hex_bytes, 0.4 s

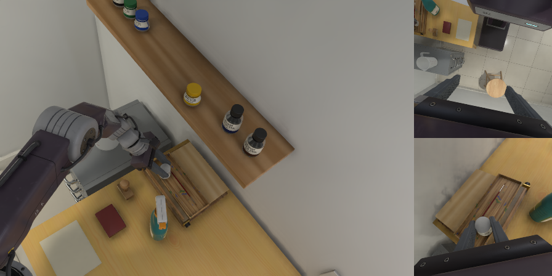R 17 906 439, 57 82 -6, -11 0 -99, 34. L -558 429 214, 0 100 0, -78 0 -63, 110. Camera 981, 15 83 53, 98 -18 0

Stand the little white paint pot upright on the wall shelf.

85E7FF7798087F7805FFF800800800800800800000
